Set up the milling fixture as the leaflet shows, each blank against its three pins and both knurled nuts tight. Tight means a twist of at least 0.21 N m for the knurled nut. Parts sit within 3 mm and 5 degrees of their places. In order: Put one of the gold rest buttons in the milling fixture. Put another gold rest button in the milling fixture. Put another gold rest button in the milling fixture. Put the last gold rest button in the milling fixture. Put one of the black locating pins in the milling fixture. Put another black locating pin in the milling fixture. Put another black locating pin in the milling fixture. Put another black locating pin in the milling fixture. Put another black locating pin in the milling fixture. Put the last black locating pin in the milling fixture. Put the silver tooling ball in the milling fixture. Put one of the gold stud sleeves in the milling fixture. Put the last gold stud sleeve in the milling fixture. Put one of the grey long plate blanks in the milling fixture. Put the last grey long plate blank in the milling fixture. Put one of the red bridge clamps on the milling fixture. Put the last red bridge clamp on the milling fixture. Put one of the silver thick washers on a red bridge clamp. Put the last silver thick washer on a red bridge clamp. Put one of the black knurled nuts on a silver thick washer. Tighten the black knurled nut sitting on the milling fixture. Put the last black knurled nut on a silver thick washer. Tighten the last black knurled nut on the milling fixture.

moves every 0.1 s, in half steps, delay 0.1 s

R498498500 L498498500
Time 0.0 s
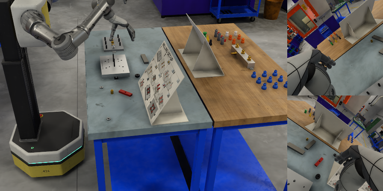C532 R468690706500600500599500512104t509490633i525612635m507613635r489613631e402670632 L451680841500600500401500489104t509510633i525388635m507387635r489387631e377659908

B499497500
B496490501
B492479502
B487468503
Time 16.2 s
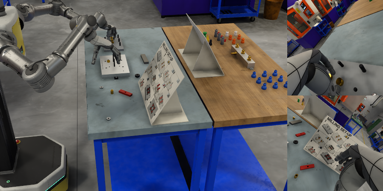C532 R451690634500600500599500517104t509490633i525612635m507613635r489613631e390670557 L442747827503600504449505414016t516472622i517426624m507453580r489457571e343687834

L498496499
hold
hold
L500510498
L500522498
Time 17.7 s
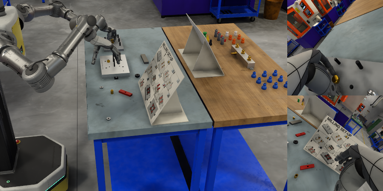C532 R451690634500600500599500517104t509490633i525612635m507613635r489613631e390670557 L442751826503600504449505414011t516469622i518430624m507453580r489457571e343690833

Lt501495500i501506500
Lt501495500i500501499
Lt501495500
Lt500498499i500504498
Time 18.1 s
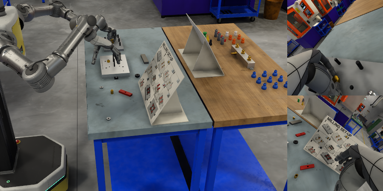C532 R451690634500600500599500517104t509490633i525612635m507613635r489613631e390670557 L442751826503600504449505414006t517465622i518431624m507453580r489457571e343690833

L498490500t500497499i501508498m500500497r500500497
L498478500t500498499
L498458500t500497499i501506498m500500496r500500497
L498442499t500496498m500500497r500500497
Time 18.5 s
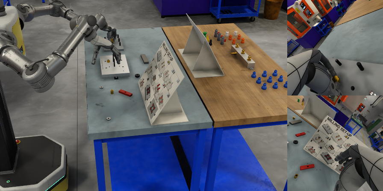C532 R451690634500600500599500517104t509490633i525612635m507613635r489613631e390670557 L442747826503600504449505414006t517466622i519434624m507453577r489457568e343688834

L498422499m500500497r500500497e507460504
L500402498t500495499m500500497r500500497e509452504
L501382498500504502500e505442505
L503368495500506502500t500495499m500500497r500499498e511438502
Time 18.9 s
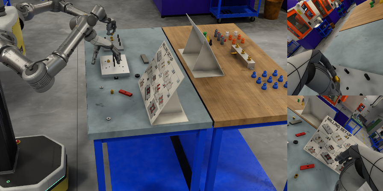C532 R451690634500600500599500517104t509490633i525612635m507613635r489613631e390670557 L442728826503600505448505415006t517466622i519434623m507453573r489457565e343678835

L506360492500506500500
L513360485500506500500
L522366472500508500500t500495499m500499498r500499499
L534376455500510502500
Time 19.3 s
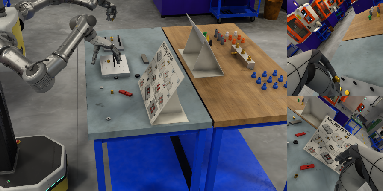C532 R451690634500600500599500517104t509490633i525612635m507613635r489613631e390671557 L445699823504600505444506417006t517466622i518434623m507453570r489456563e347667834

L547396431500510502500e575466461
L554418409500510500500e587472450
L553442390500510500500r500499499e587482444
L547464379500510500500e586490438
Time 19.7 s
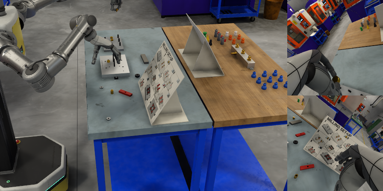C532 R451690634500600500599500517104t509490633i525612635m507613635r489613631e390670557 L456682805503600504438505422006t517466622i518434623m507452569r489455562e363660824

L538480371500510500500e574476439
L529492367500510498500e560460442
L514506365500510498500e552462444
L503518368500510500500e546466445
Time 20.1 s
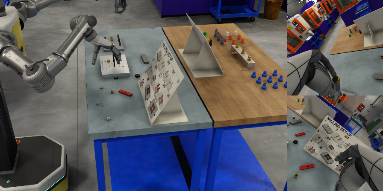C532 R451690634500600500599500517104t509490633i525612635m507613635r489613631e390670557 L463680777504600504432506426006t517466622i518434623m507452569r489454562e376654812

L492538374500512500500e540486453
L484560384498510499500e535496458
L480588408498510500500e528518471
L480608435498510500500e522540480
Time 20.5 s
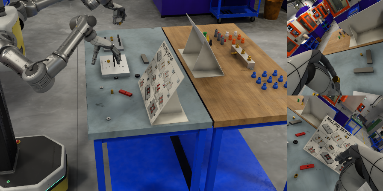C532 R451690634500600500599500517104t509490633i525612635m507613635r489613631e390670557 L461692753504600504427506432006t517466622i518434623m507452569r489454562e384652804

L482624461498508500500
L487632479498508500500t500495498i500504499
L491632490498506500500
L493628496498504500500e503572497
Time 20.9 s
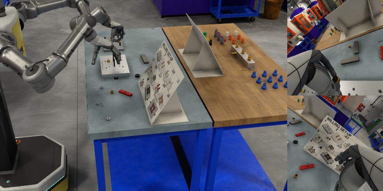C532 R451690634500600500599500517104t509490633i525612635m507613635r489613631e390670557 L459720747503600504424505436006t517465622i518434624m507452569r489454562e386667803

L494608499
L496586499500502498500
L498564500
L497548503
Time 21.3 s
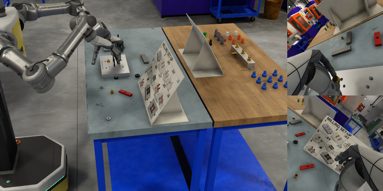C532 R451690634500600500599500517104t509490633i525612635m507613635r489613631e390671557 L458739746504600504423505437006t517465622i518433624m507452569r489454562e386678802

L497526503
hold
hold
hold
hold
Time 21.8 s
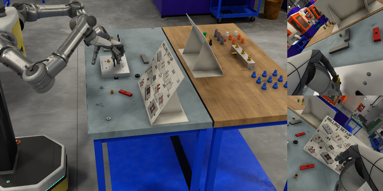C532 R451690634500600500599500517104t509490633i525612635m507613635r489613631e390671557 L458743746504600504423505437006t517465622i518433624m507452569r489454562e386680802

hold
L497500503t500496499i501505498
Lt500496499
Lt500496499
Lt500495499
Lt500495499
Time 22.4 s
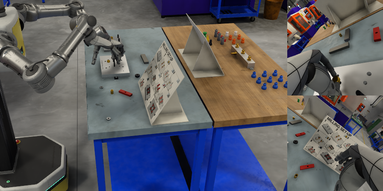C532 R451690634500600500599500517104t509490633i525612635m507613635r489613631e390671557 L458743747504600503423505437006t517465622i518434624m507452569r489454562e386680802

Lt500495499
L499502502t500496498
L497506503t500496498
L497508503t500496498
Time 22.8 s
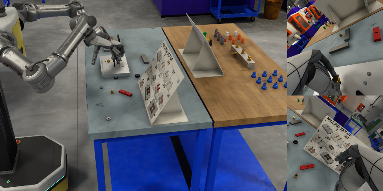C532 R451690634500600500599500517104t509490633i525612635m507613635r489613631e390671557 L458744747504600503423505437006t517465621i518434624m507452569r489454562e385681802

L499508502t500495499
L498508500t500495499
L498506500t499495499
Lt499496499
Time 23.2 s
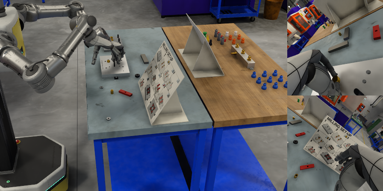C532 R451690634500600500599500517104t509490633i525612635m507613635r489613631e390671557 L458745747504600503423505437006t517465621i518434624m507452569r489454562e385682802

L497502503t499496499
Lt499496499
Lt499495499
L498498500t499497499i500503499
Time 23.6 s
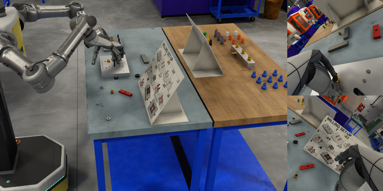C532 R451690634500600500599500517104t509490633i525612635m507613635r489613631e390671557 L458746747504600503423505437006t517465622i518434624m507452569r489454562e385682802

L498502500t500499500i500501500
L498506500t500501500i500499500e503498495
hold
L496496501t500501500
